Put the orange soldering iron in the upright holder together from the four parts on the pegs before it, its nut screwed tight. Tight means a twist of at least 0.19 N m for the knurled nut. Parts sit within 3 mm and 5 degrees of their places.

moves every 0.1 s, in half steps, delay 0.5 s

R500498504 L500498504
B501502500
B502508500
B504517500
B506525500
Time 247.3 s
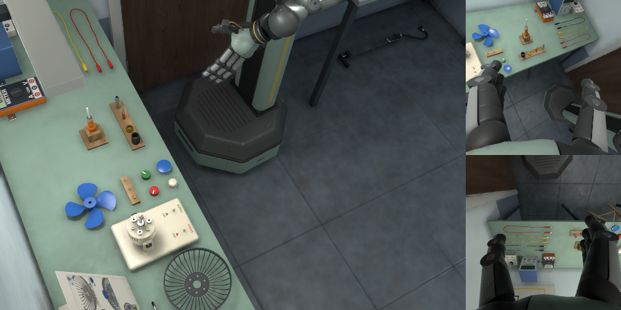C559 R459768576499600500556500417126t500425645i523574647m500574647r477574647e434691645 L514764485433573515502482598126t500576645i523426647m500426647r477426647e628692515

R506500494 B508533500
B510541500
B512547500
B512551500
B513555500
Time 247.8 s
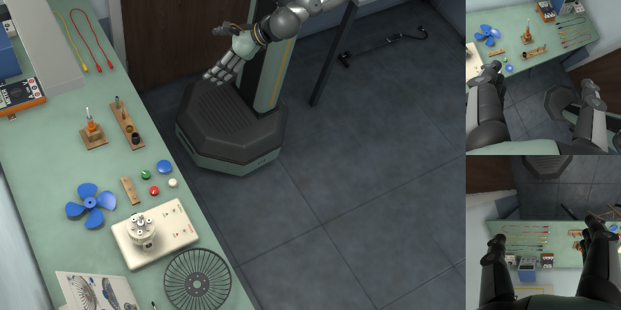C559 R460768573499600499556500417126t500425645i523574647m500574647r477574647e435691642 L515763481434573515502482598126t500576645i523426647m500426647r477426647e629692512

B514558500
B515562500
B515562500
B515562500
B515562500
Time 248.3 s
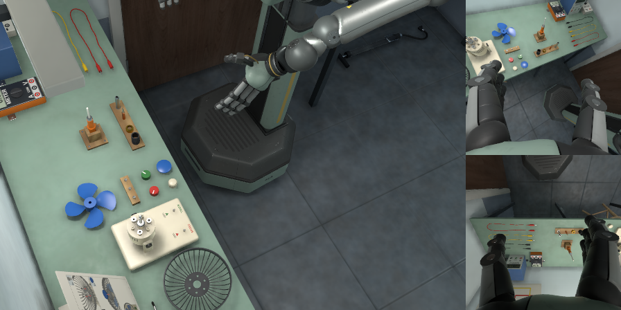C559 R471768545499600500556500417126t500425645i523574647m500574647r477574647e445692614 L525764453434573515502482598126t500576645i523426647m500426647r477426647e640692483

B515559500
B514555500
B512550500
B511545500
B510538500
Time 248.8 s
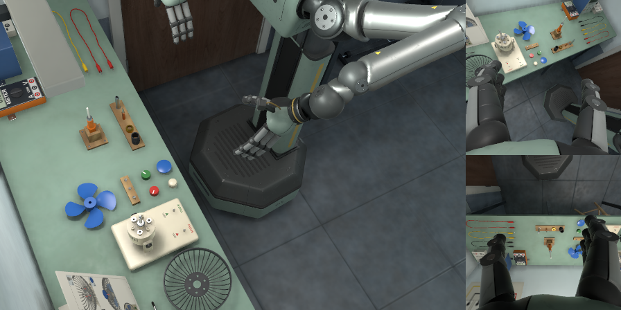C559 R483768511499600500556500417126t500425645i523574647m500574647r477574647e458691580 L538764420433573515502482598126t500576645i523426647m500426647r477426647e652692450

B508531500
B506524500
B504516500
B502508500
hold
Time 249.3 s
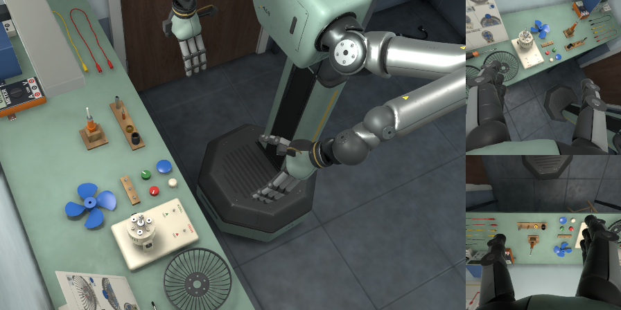C559 R492768485499600500556500417126t500425645i523574647m500574647r477574647e467692555 L547764394433573515502482598126t500576645i523426647m500426647r477426647e661692425

L500496506
hold
hold
hold
hold
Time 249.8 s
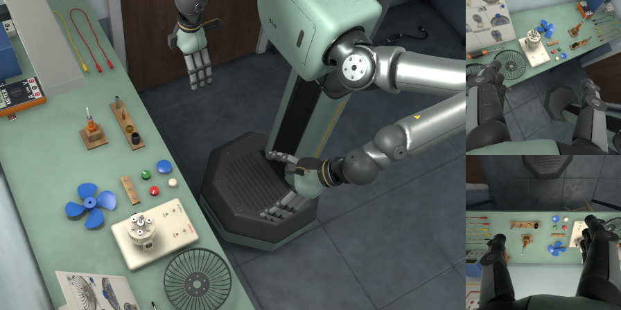C559 R495768478499600500556500417126t500425645i523574647m500574647r477574647e469692548 L550764386433573515502482598126t500576645i523426647m500426647r477426647e664692417

hold
hold
hold
hold
Ri500503499r500503499
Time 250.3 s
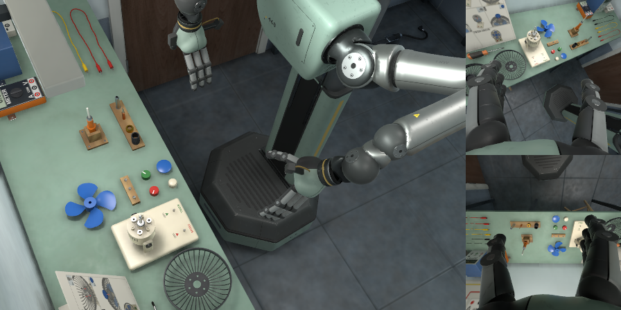C559 R495768478499600500556500417126t500425645i523574647m500574647r477574647e470691547 L550764386433573515502482598126t500576645i523426647m500426647r477426647e664692417

Ri500512495r500512495
Ri500518491r500518491
Ri500518490r500518490
Ri500518487r500518487
hold
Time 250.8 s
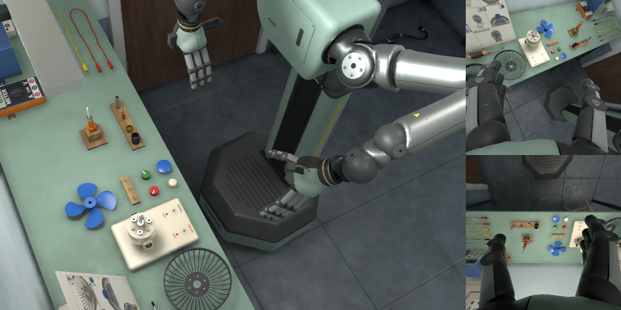C559 R495768478499600500556500417126t500425645i523574647m500574647r477574647e470691547 L549763387433573515502482598126t500576645i523426647m500426647r477426647e664692417

hold
hold
R494510500500488504500t500501500e508490496
R486526498502474508500t500504502m500494502e516480494
R476544495504456512500t500515505i500501499m500475506r500501499e526468485
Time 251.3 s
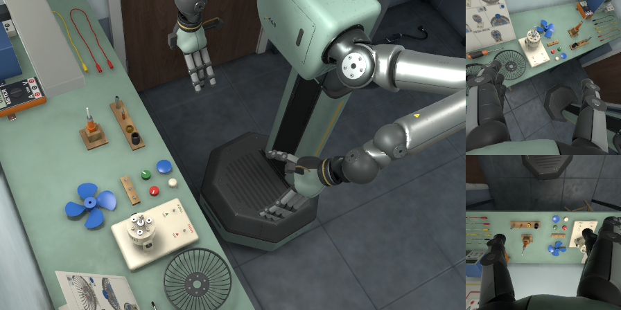C559 R495768478499600500556500417126t500424645i523597634m500574647r477597634e470691547 L550763387433573515502482598126t500576645i523426647m500426647r477426647e664692417

R466556491504440516500t500502500i500503497m500498500r500503497e533464475
R462564491507432518500t500503498m500502497e525480465
R462564493511430518500t500502497m500506496e511502458
R462564495513430518500t500507498m500497498e507512454
R464560495515432518500t500509499m500492499
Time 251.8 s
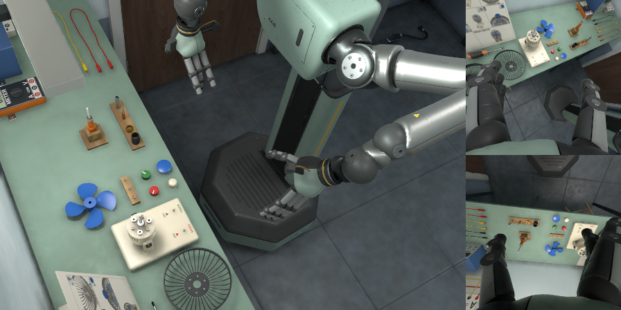C559 R492772478495600501567504426126t500426646i523599632m500571648r477599632e471689547 L550764387433573515502482598126t500576645i523426647m500426647r477426647e664692417

R468556497517432518500t500510499m500490499
R472552497517432518500t500505501i500503497m500490502r500503497
R472552499521430519500t500516502i500500499m500473501r500500499
R472554499523430519500t500496500i500504496m500499500r500504496e517514450
R474552499525428517500t500498499m500501499e519516449
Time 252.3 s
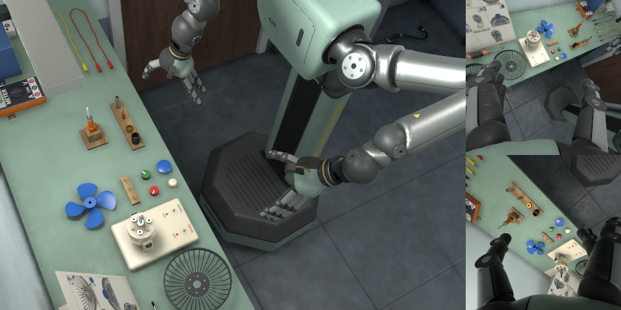C559 R480792475476597503596525489107t500437645i523599633m500562647r477599633e477687534 L549764387434573515502482598126t500576645i523426647m500426647r477426647e664692417

R474550499529428519500t500498498m500504498r500506495e513524452
R476550499531426521500t500505499m500496499e499544456
R478552501533424521500t500509499m500492499e501546456
R482546501531434521500t500511500m500490500
R486538498527444519500t500512500m500495500e511536460
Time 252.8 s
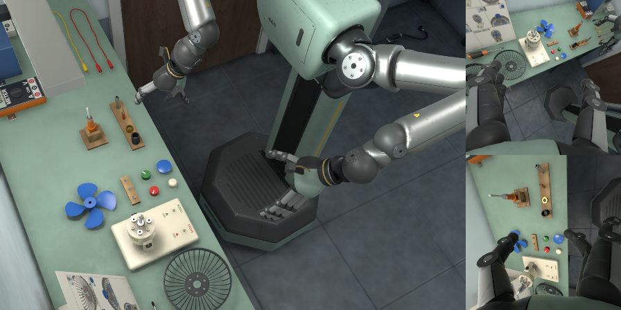C559 R472805473459591502580535550083t500445646i523597634m500546648r477597634e479690524 L550763387433573515502482598126t500576645i523426647m500426647r477426647e664692417

R490532498523452517500m500495500e507536468
R492530498521456517500t500507500m500494500e501538474
R492534498519458517500t500507500m500491500e495548476
R490542498519462517500t500508500m500489500e487558480
R486550498514470514500t500510500m500495500e491562480
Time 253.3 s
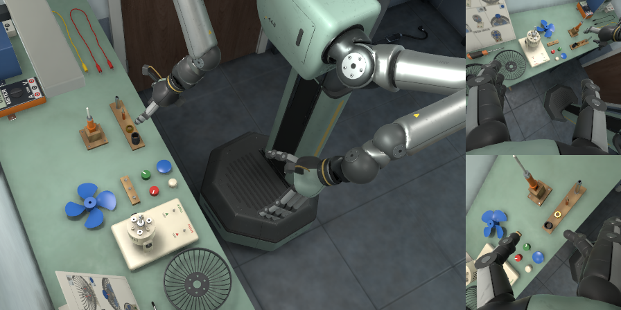C559 R466818472443582496524521595071t500451645i523598633m500540646r477602630e481699512 L549763387434573515502482598126t500576645i523426647m500426647r477426647e664692417

R484558496510478510500t500511500m500495500e486566488
R486562496504488506500t500508498i500503497m500488497r500499501e478572499
R488560500t500501500i500505496m500499500r500500499e474576507
R494546502t500502500m500501500e478560511
R498530502i500503498m500504501e486538510
